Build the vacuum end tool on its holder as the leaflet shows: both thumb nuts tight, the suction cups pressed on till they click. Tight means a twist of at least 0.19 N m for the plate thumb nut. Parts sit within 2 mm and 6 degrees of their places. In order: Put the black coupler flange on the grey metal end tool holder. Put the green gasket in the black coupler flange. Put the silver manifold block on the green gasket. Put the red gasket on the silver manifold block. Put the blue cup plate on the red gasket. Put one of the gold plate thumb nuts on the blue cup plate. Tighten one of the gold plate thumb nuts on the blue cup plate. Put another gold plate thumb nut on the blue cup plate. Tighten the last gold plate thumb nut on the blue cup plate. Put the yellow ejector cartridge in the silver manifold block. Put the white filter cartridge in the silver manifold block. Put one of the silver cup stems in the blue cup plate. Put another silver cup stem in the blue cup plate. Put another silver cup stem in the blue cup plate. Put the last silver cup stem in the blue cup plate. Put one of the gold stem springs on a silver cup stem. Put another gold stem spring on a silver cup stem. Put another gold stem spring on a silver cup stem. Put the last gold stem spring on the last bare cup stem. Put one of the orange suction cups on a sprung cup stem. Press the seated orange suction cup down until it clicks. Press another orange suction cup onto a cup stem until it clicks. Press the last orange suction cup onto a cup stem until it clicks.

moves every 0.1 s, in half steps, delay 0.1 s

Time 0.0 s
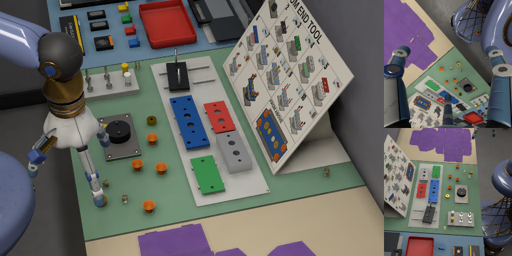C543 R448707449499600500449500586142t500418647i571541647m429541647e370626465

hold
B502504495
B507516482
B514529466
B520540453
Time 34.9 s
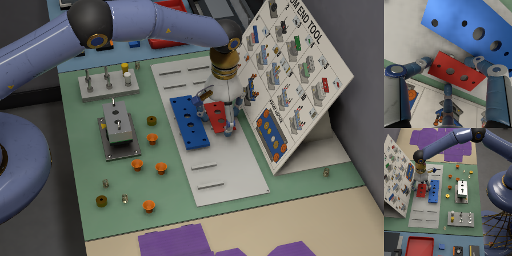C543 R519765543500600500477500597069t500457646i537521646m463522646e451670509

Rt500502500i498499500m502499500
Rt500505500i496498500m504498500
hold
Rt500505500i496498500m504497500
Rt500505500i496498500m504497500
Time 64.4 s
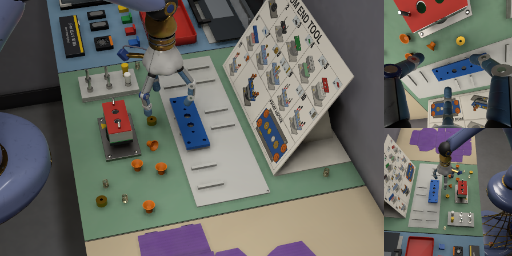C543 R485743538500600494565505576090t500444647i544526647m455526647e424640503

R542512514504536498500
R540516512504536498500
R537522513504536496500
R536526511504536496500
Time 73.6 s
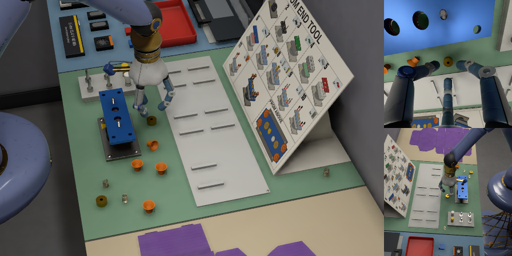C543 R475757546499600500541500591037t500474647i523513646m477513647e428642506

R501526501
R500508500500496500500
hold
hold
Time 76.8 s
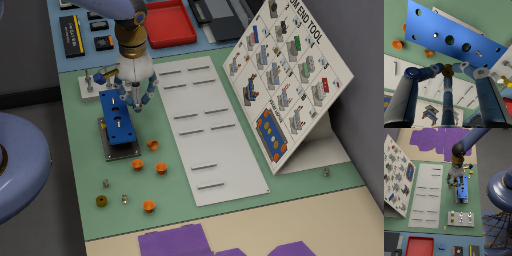C543 R467743536500600500486500599019t500483646i515508646m485509646e415634496

R471466460499462501500
R470470462500464503500
R472482463499468501500
R476496467499472501500
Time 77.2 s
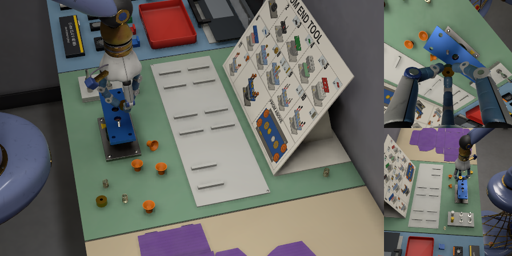C543 R460736526500600500457500590019t500483646i515508646m485509646e400629494

R484516479499484501500
R494528492500494500500t500510495i488493493m511494494
R500520497t500508497i490495495m509495496
hold
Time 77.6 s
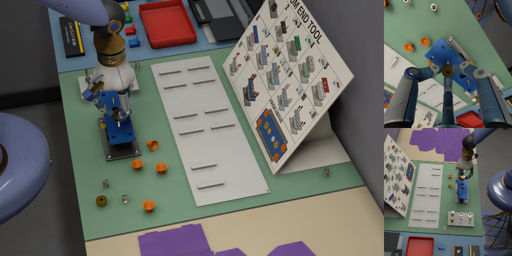C543 R458740524500600500450500587019t500483646i515509646m485509646e399628494

Ri490494495
Rt500508496
R500500500
R500506500
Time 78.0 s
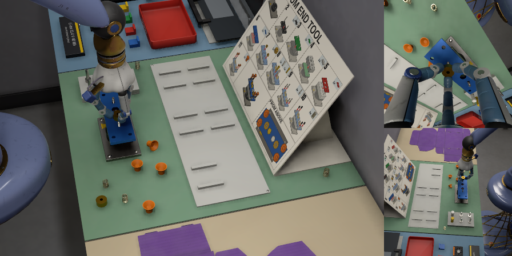C543 R458740524500600500450500587019t500483646i515509646m484509646e400629494

R500510500
R501512499
R501512499
hold
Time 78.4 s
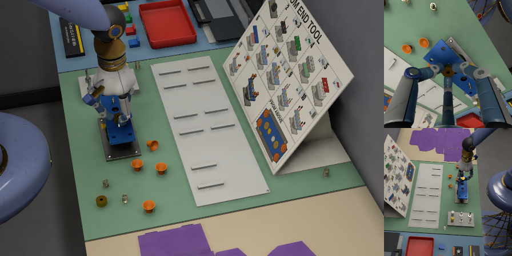C543 R458743523500600500450500587019t500483646i515509646m484509646e402629493

hold
hold
R500508500
R497516500501506501500
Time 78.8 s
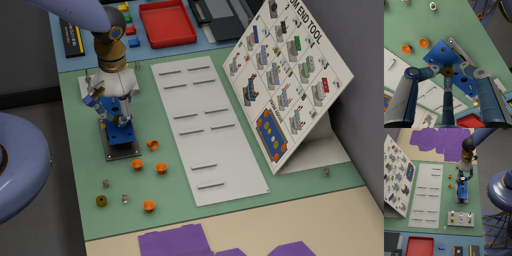C543 R458743523500600500450500587019t500483646i515509646m484509646e402629493

R500510500501542501500
R500502500500582500500
R500500500499600501500t500509496i488493494m511493494
R500500500499600501500t500510495i487492493m512492493
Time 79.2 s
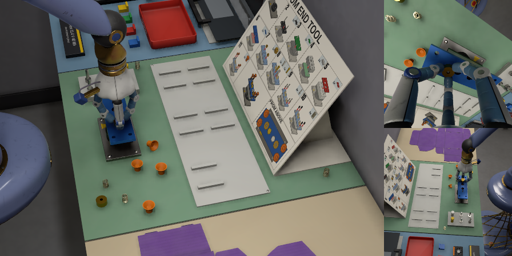C543 R458745523499600501490499600019t500483646i515509646m485510646e403630494

R500500500500600500500t500511495i485492492m514491492
R500500500500600500500m513491493
R500500500500600500500
R500500500500600500500
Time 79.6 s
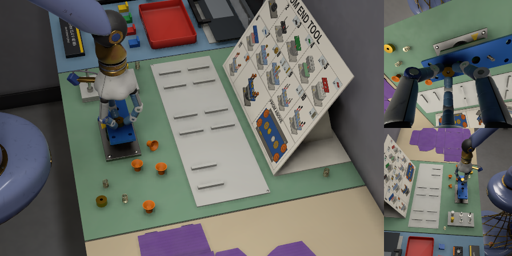C543 R458745523500600501571500571019t500483646i515508646m485509646e402629497

R500500500500600500500
R500500500500600500500
R499500499500602500500
R499500499500602500500
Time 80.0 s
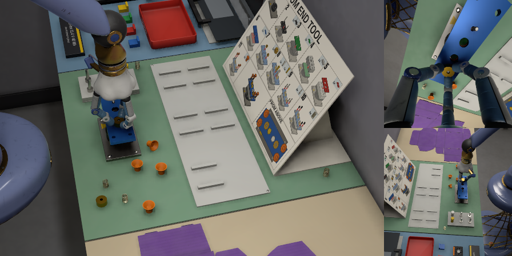C543 R458745523500600501600500500019t500483646i515508646m485509646e402629499

R500500500499600501500
R500500500499600501500
R500500500499602499500
R500500500499602499500
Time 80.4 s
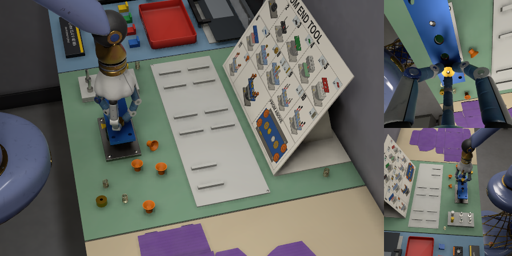C543 R458745523500600500578500437019t500483646i515508646m485509646e401629500

R501500499500600500500
R501500499500602500500
R501500499500602500500e500500497
R500500500500602500500
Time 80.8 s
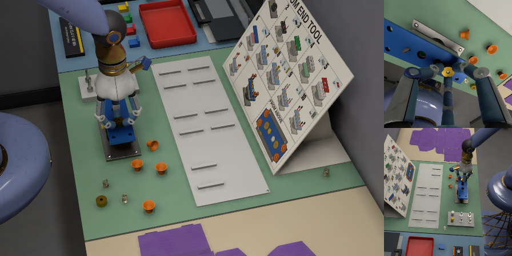C543 R457745523500600500501500400019t500483646i515508646m485509646e401629501

R501500499500600500500
R500500500499592499500
R499500499499558499500t501512494i485493492m513493493
hold
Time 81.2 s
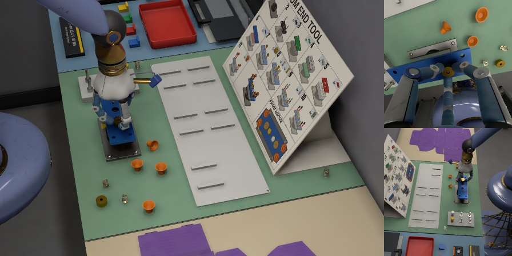C543 R457745523500600499443500418019t500483646i515508646m485509646e401629502

hold
hold
R500500500500490503500t500506497i492496496m507496497
R500500500500476503500t500499500i500499500m501500500
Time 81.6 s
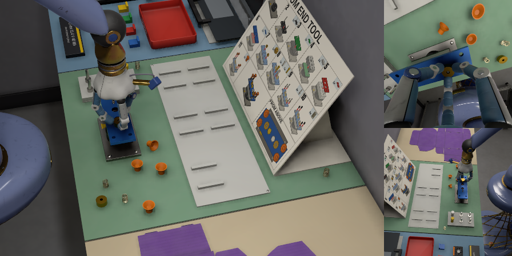C543 R457745523500600499443499418019t500483646i515509646m485509646e401629502

R500502500500442500500i501500500m499500500
R500500500501412499500t500498500i502500500m499501500
R500500500500400500500t500498500i502500500m499501500
R500500500500396500500t500498500i502500500m498502500
